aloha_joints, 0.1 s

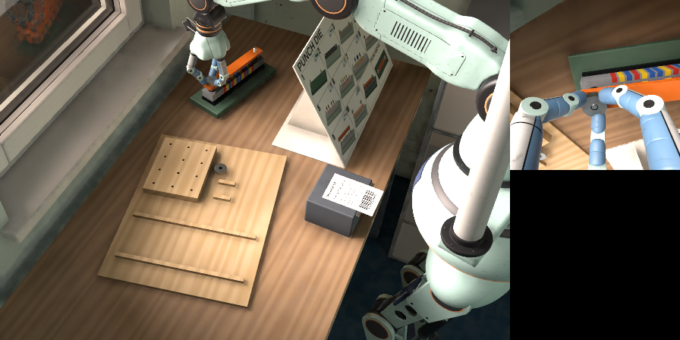R joints -8 68 47 0 62 136, 674 98 88, -1 0 -100, -61 -79 0, 20, tips 0 -19 146, 17 3 145, -12 12 145. Torso joints 322. Base. Camera -207 958 1149, 43 -50 -75, -75 -66 1
[-0.141, 1.182, 0.826, -0.005, 1.074, 2.369, 0.14, 0.000, -0.019, 0.146, 0.017, 0.003, 0.145, -0.012, 0.012, 0.145, 0.322, 0.000, 0.000, 0.000]

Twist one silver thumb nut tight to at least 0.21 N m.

[-0.143, 1.180, 0.830, -0.008, 1.072, 2.652, 0.02, 0.000, -0.006, 0.140, 0.000, 0.003, 0.138, -0.006, -0.008, 0.137, 0.322, 0.000, 0.000, 0.000]
